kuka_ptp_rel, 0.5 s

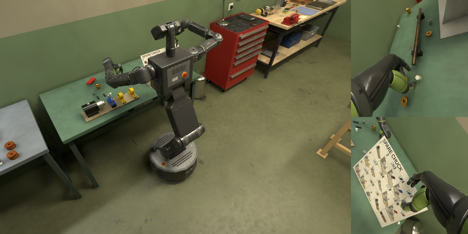R joints 104 85 -81 120 98 -72 7, 404 -321 1152, 1 0 -100, 87 50 1, 56, tips 15 11 125, 24 82 126, 7 82 125, -10 40 66, -22 39 59. L joints 60 24 -50 56 78 -66 -44, 623 148 907, 0 0 -100, -50 86 0, 23, tips 16 -21 124, 15 -73 125, 6 -43 74, -10 -40 66, -22 -39 60. Torso joints 474. Base. Camera -975 762 1980, 55 -44 -71, -63 -78 0

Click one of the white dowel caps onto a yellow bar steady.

R: PTP_REL {A1 -0.06, A2 -0.05, A3 -0.03, A4 -0.14, A5 0.00, A6 0.04, A7 -0.10}
R: GRIP(56.6)
L: PTP_REL {A1 -1.14, A2 -1.33, A3 0.16, A4 -2.88, A5 0.10, A6 1.50, A7 -2.35}
L: GRIP(23.0)
